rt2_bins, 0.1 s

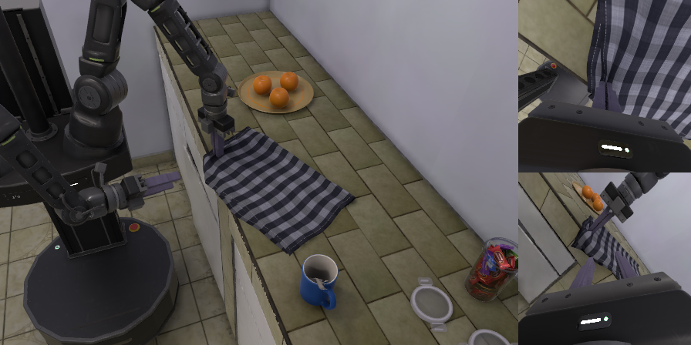R 269 321 71, -30 92 -24, 41 35 84, 46. L 143 488 26, 0 0 -100, 90 44 0, 2. Camera 1091 252 879, -67 26 -70, 35 94 2

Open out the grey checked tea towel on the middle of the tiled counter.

0 128 128 128 128 128 128 148 127 128 127 128 128 128 157
